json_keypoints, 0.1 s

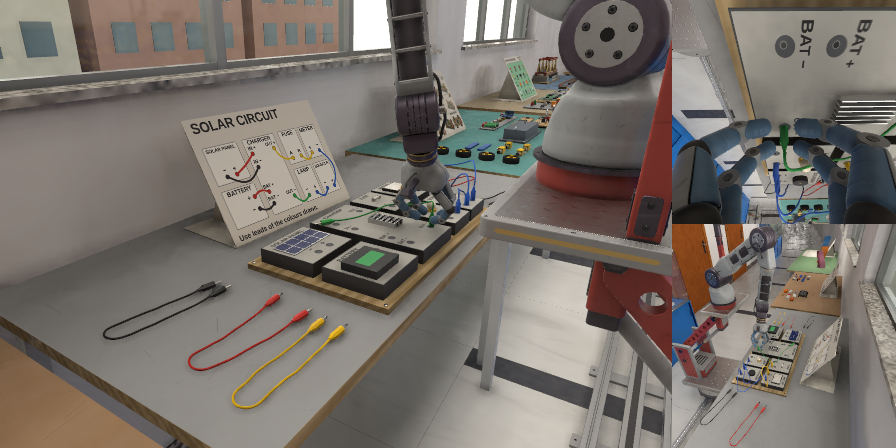R 495 -160 73, 0 -37 -93, 100 1 0, 22, tips 18 -20 131, 18 18 128, -18 18 147, -18 -18 147. Base. Camera 128 772 451, 51 -78 -37, -84 -54 -1
{"arm": {"points": [494.8, -115.2, 184.4, 474.4, -160.0, 73.0, 516.4, -159.7, 73.1], "thumb": [18.4, -19.6, 130.5], "index": [18.4, 18.3, 128.1], "middle": [-18.4, 18.4, 146.6], "ring": [-18.4, -17.9, 146.8]}, "base": [0.0, 0.0, 0.000]}

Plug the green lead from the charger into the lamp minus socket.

{"arm": {"points": [494.3, -112.9, 188.4, 474.1, -157.8, 77.0, 516.2, -157.5, 77.1], "thumb": [18.4, -20.5, 130.3], "index": [18.4, 17.4, 127.9], "middle": [-18.4, 18.6, 146.8], "ring": [-18.4, -17.8, 146.9]}}
